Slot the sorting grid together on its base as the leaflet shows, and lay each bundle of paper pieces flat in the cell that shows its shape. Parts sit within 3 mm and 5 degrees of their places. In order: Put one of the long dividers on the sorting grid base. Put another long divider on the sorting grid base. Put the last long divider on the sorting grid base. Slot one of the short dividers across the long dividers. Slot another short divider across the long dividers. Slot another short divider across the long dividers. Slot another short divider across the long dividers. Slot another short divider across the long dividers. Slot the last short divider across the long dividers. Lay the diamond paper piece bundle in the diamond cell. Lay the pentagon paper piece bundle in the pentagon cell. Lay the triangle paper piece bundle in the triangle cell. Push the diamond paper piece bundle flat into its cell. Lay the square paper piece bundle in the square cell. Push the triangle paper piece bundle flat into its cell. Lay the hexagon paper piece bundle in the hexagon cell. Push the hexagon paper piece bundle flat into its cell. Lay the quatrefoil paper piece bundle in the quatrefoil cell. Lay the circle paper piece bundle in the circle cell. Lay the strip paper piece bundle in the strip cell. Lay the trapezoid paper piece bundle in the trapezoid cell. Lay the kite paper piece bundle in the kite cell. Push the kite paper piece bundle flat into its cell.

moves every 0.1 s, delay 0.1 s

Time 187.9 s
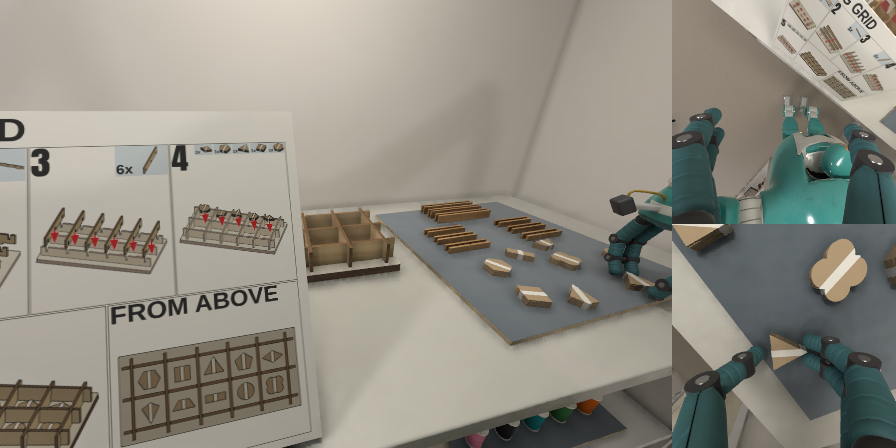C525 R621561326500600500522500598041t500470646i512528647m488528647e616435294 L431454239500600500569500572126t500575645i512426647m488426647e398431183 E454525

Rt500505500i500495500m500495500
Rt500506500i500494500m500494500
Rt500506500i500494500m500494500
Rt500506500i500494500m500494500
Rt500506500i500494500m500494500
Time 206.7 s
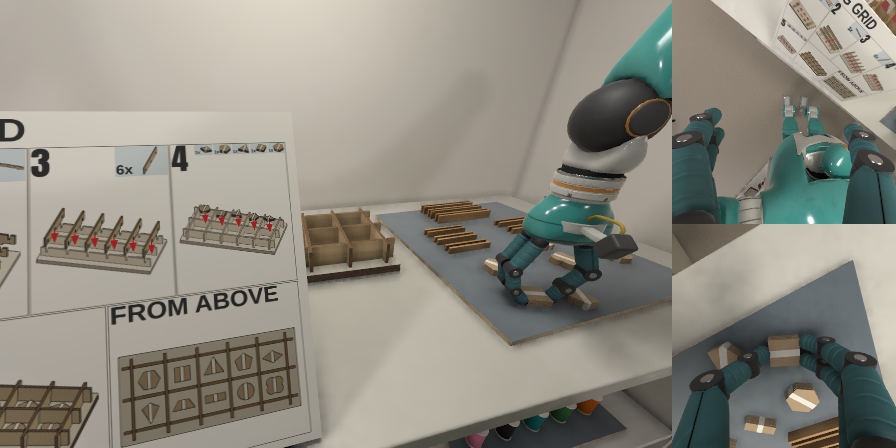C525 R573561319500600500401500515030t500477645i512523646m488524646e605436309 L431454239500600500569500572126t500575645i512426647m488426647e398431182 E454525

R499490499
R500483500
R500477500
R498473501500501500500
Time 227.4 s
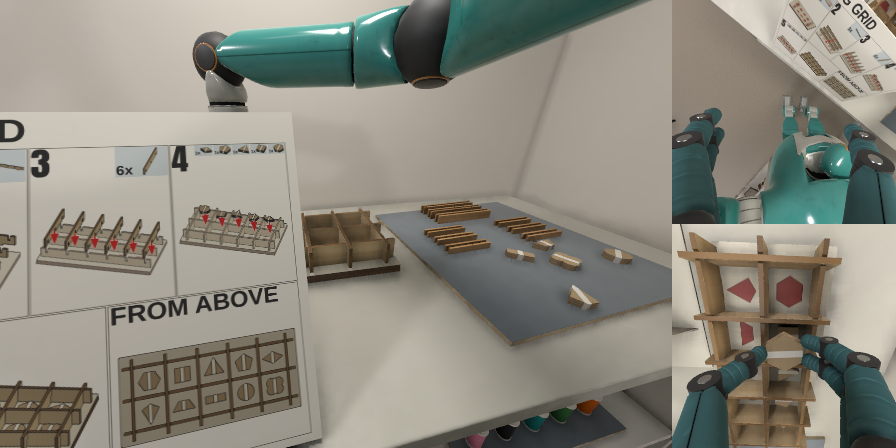C525 R451543354501600500473501596035t500474646i512526646m488526646e519483331 L431454239500600500569500572126t500575645i512426647m488426647e398431182 E454525

R472505497501504501500
R485509498
R495511499
hold
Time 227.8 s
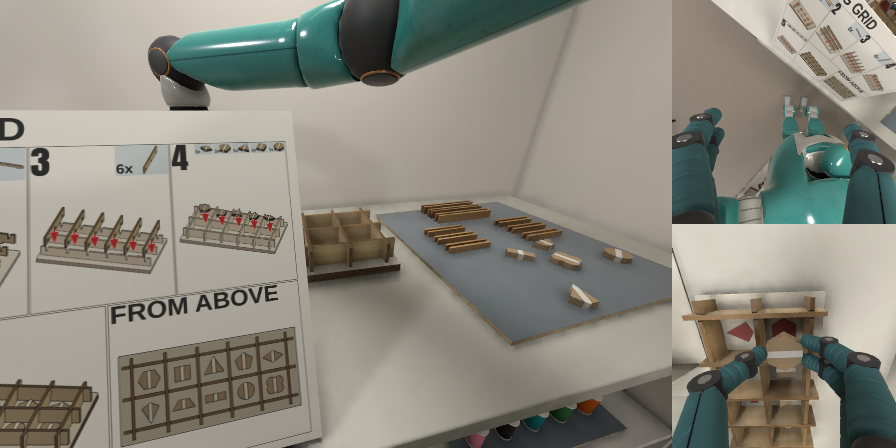C525 R441545352500600500477500597035t500474646i512526646m488526646e511483327 L431454239500600500569500572126t500575645i512426647m488426647e398431182 E454525

R500502501
hold
hold
R500501499
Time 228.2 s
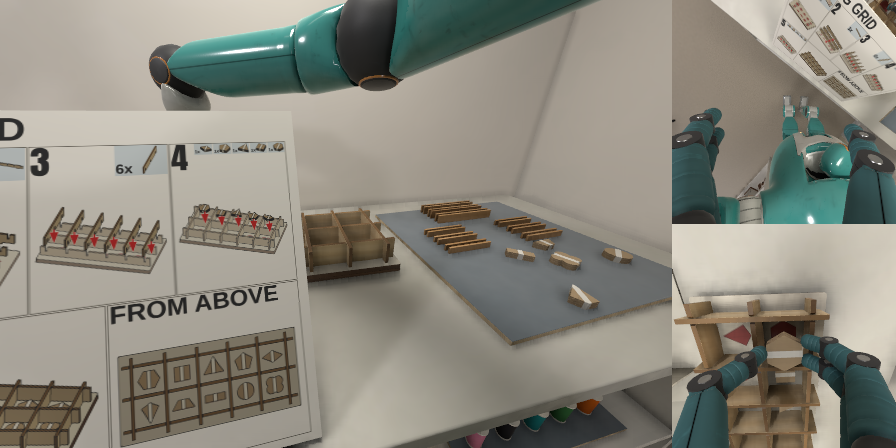C525 R441547353500600500477500597035t500474646i512526646m488526646e511484327 L431454239500600500569500572126t500575645i512426647m488426647e398431182 E454525

R500503499
R499503499500501500500
R499502499
hold
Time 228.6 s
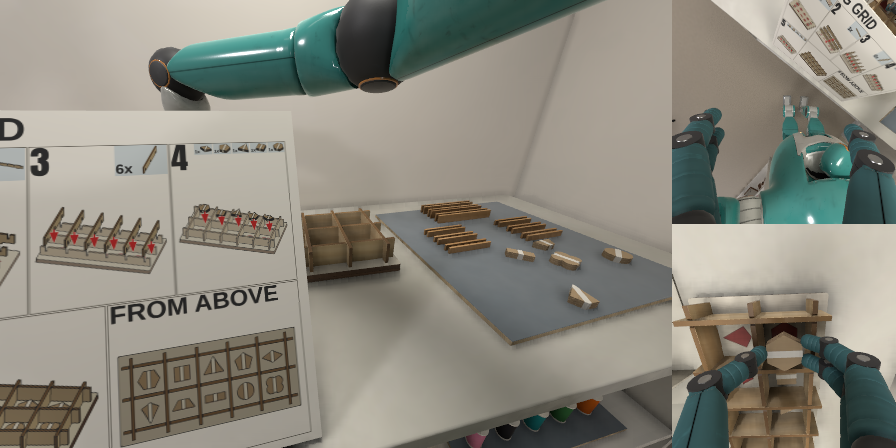C525 R441548352500600500478500598035t500474646i512526646m488526646e511484327 L431454239500600500569500572126t500575645i512426647m488426647e398431182 E454525

R500501500
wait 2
Rt500502499
Rt500501500i500499500m500499500
Rt500499500i500501500m500501500
Rt500498500i500502500m500502500
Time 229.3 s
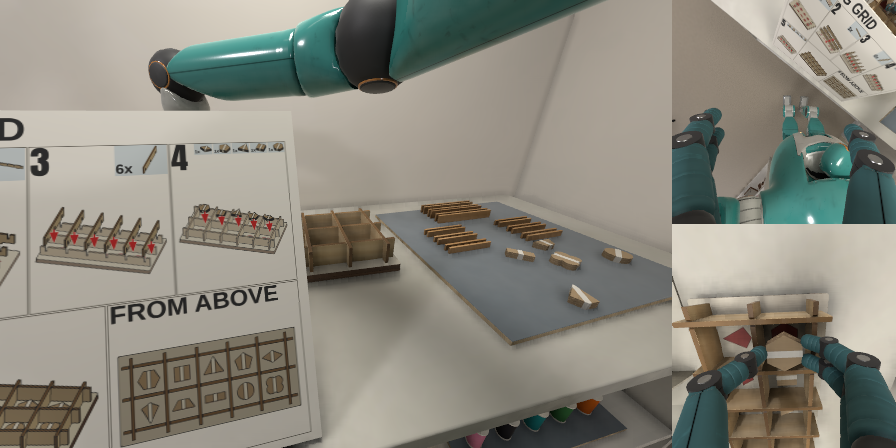C525 R441548352500600500478500598035t500474645i512526646m488526646e511484327 L431454239500600500569500572126t500575645i512426647m488426647e398431182 E454525

Rt500496500i500504500m500504500
Ri500504500m500504500
Rt500497500m500502500
Rt500498500m500501500
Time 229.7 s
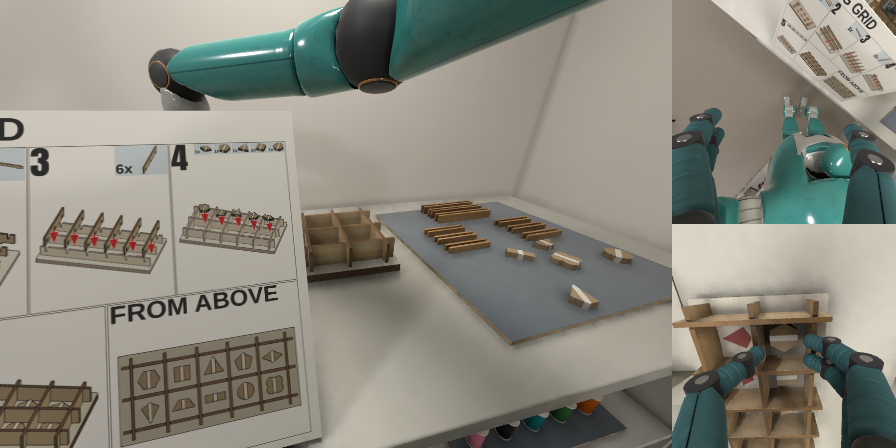C525 R441548352500600500478500598044t500469646i512530647m488530646e511484327 L431454239500600500569500572126t500575645i512426647m488426647e398431182 E454525

hold
hold
R500496501500501500500t500496500i500504500m500504500
R501493502500503500500
R503495504500507500500t500492500i500508500m500508500
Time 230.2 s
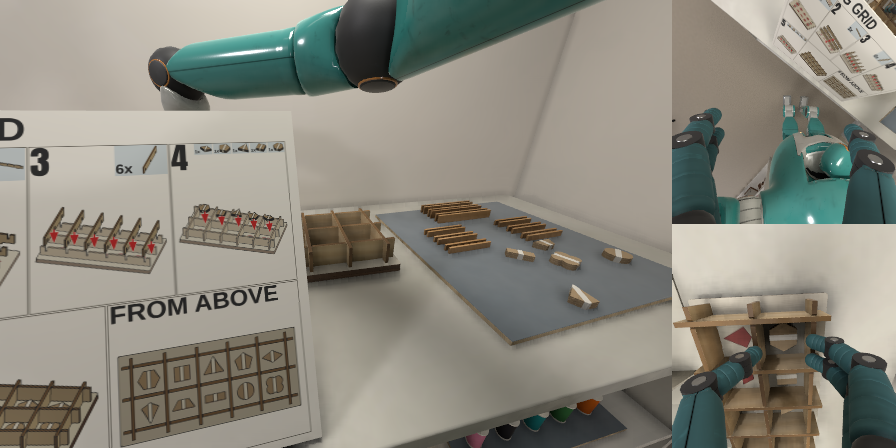C525 R441547352500600500479500598048t500467646i512532647m488532646e511484327 L431454239500600500569500572126t500575645i512426647m488426647e398431182 E454525

R505498505500510500500t500496500i500504500m500504500
R506499507500513500500t500491500i500509500m500510500
R506499507500516500500t500497500i500504500m500504500
R507500508500518500500t500489500i500511500m500511500
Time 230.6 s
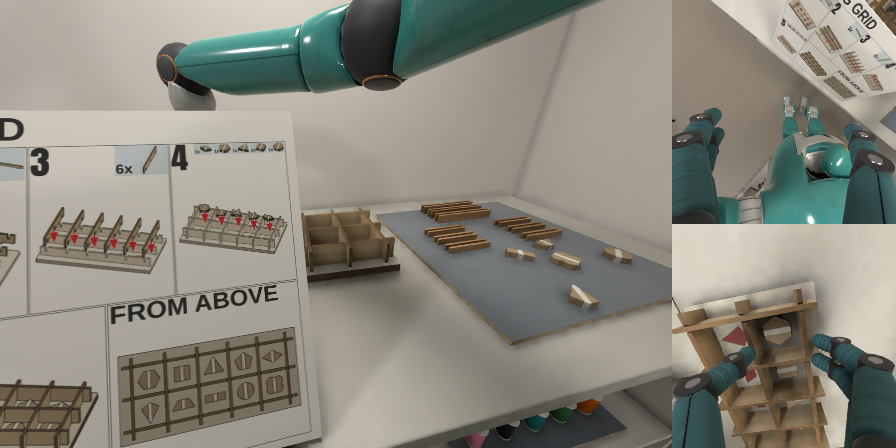C525 R443546355500600500496500600064t500459646i512540647m488540646e512484328 L431454239500600500569500572126t500575645i512426647m488426647e398431182 E454525

R508500509500518500500t500496500i500504500m500504500
R509499510500518500500t500489500i500510500m500511500
R509499510500519500500t500496500i500504500m500504500
R508500509500519500500t500489500i500511500m500511500
